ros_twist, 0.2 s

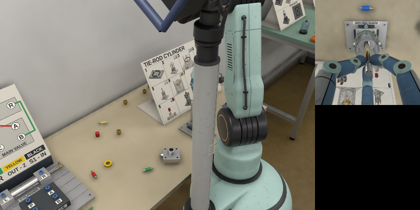R 314 -150 176, -2 3 -100, 36 93 2, 10, tips 0 -12 147, 12 7 147, -11 7 146. Base. Camera -405 609 916, 64 -47 -61, -60 -80 0

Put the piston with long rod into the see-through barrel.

twist: {linear: {x: 0.000, y: 0.000, z: -0.029}, angular: {x: 0.00, y: 0.00, z: 0.00}}
gripper: {position: 0.000}
thumb: {thumb_x: 0.000, thumb_y: 0.000, thumb_z: 0.000}
index: {index_x: 0.000, index_y: 0.000, index_z: 0.000}
middle: {middle_x: 0.000, middle_y: 0.000, middle_z: 0.000}
cmd_vel: {linear: {x: 0.000, y: 0.000}, angular: {z: 0.00}}
